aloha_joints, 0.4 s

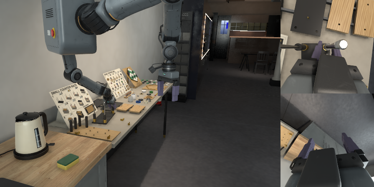R joints -44 118 20 130 -57 -1 145, 336 -364 396, 0 0 -100, 0 -100 0, 94. L joints 6 10 16 56 6 -29 18, 491 505 60, 48 35 -80, 59 -81 1, 35. Torso joints 785. Base. Camera -364 -1148 690, 55 79 -26, 83 -56 2
[0.099, 0.168, 0.275, 0.973, 0.101, -0.510, 0.308, 0.37, -0.771, 2.055, 0.348, 2.263, -0.987, -0.023, 2.523, 1.00, 0.785, 0.000, 0.000, 0.000]

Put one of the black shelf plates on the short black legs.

[-0.062, 0.132, 0.292, 1.381, 0.113, -0.754, 0.292, 0.37, -0.771, 2.056, 0.348, 2.263, -0.987, -0.023, 2.523, 1.00, 0.785, 0.000, 0.000, 0.000]
